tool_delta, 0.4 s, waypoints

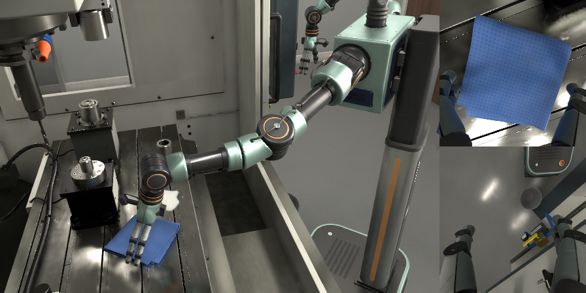R 389 695 1795, 0 100 0, -56 0 -83, 126, tips 0 -75 146, 12 74 147, -12 74 147. L -246 780 797, -25 97 6, 21 0 98, 126, tips 0 94 132, 12 -93 134, -12 -93 134. Camera 1693, -3 53 85, 100 5 0

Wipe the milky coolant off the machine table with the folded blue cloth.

R500499500500500500500 L502551500502492488500t500501500i500500500m500500500
